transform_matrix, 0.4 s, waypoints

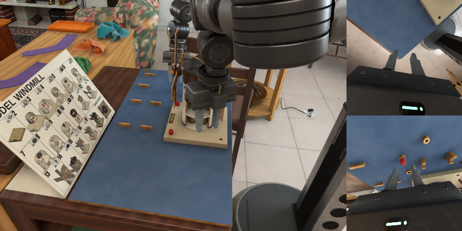R 593 -202 71, -1 34 -94, -100 -2 0, 34. L 429 282 233, 0 0 -100, -85 -53 0, 34. Base. Camera 426 811 661, 13 -78 -61, -98 -18 1
right matrix: 0.017 -1.000 -0.010 0.593 -0.940 -0.020 0.340 -0.202 -0.340 0.003 -0.940 0.071; gripper: 0.034
left matrix: 0.527 -0.850 -0.001 0.429 -0.850 -0.527 0.005 0.282 -0.004 -0.002 -1.000 0.233; gripper: 0.034
base: 0.000 0.000 0.000

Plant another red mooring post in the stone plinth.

right matrix: 0.016 -1.000 -0.007 0.592 -0.940 -0.018 0.342 -0.203 -0.342 0.001 -0.940 0.041
left matrix: 0.527 -0.850 -0.001 0.429 -0.850 -0.527 0.005 0.283 -0.004 -0.001 -1.000 0.233
